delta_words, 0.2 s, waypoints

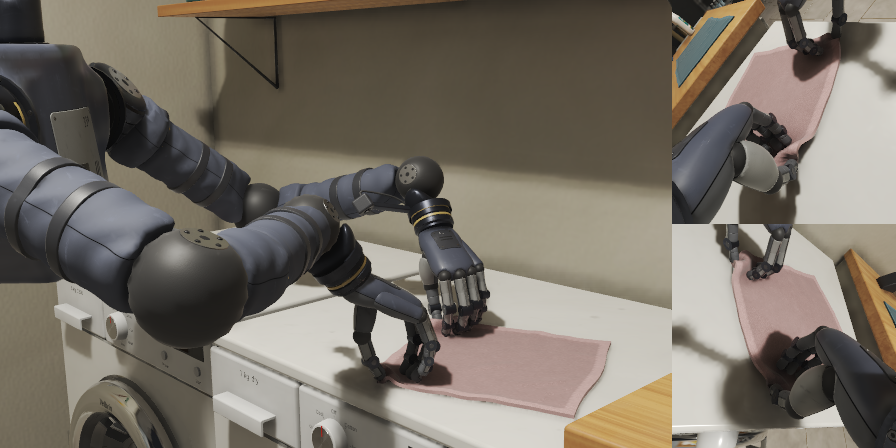R 58 389 1011, 1 100 0, 94 -1 34, 22, tips 16 32 122, 21 68 125, 4 70 124, -12 69 122, -28 71 109. L 144 389 1189, 1 100 -1, -33 1 94, 21, tips 16 -33 122, 21 -68 125, 4 -70 125, -12 -69 122, -28 -71 109. Camera 405, -1 20 98, 100 3 0

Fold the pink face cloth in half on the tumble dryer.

R right 3 down 4 away 1 tipaway 0 close 8t500505499i500496499m500497500r500496500l500496500 L right 1 down 4 near 3 tipaway 0 close 8t500497499i500506499m500502499r500504500l500504500
